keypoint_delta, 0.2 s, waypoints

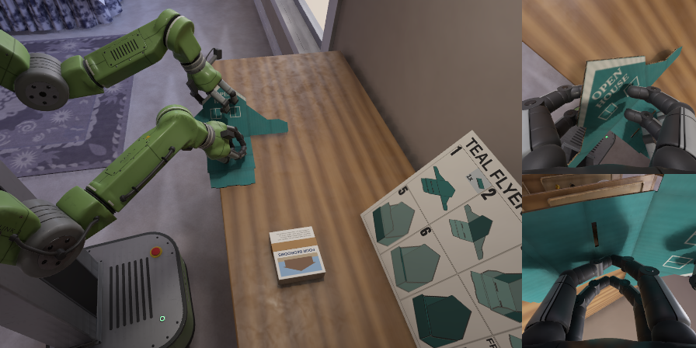R -59 641 613, 44 75 49, -16 -47 87, 0, tips 17 -2 144, 18 8 147, -18 6 147, -18 -5 147. L -111 595 739, 33 94 12, 77 -20 -61, 45, tips 18 31 131, 18 -30 130, -18 -30 131, -18 30 130. Base. Camera 1406, 1 78 63, 100 -1 0

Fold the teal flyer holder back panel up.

R499508501500501500500501500t501508496i500480490m500482490r500518490 L500500500504499498497501503t500501501i500500500m500502499r500500500 B500500500
